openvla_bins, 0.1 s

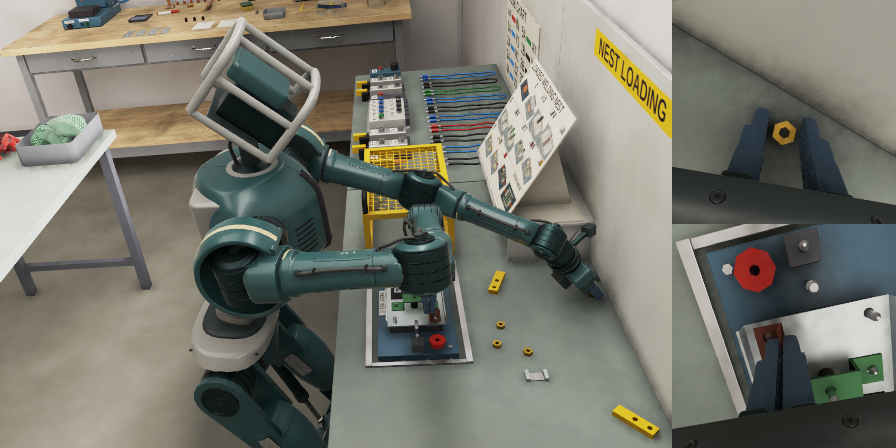R 202 180 1418, 10 91 41, -99 6 9, 2. L 585 149 1492, 66 54 53, 28 48 -83, 26. Base. Camera 986, -11 -84 -52

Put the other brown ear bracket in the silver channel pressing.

128 128 128 129 128 128 39 128 128 128 129 136 133 0 128 128 128
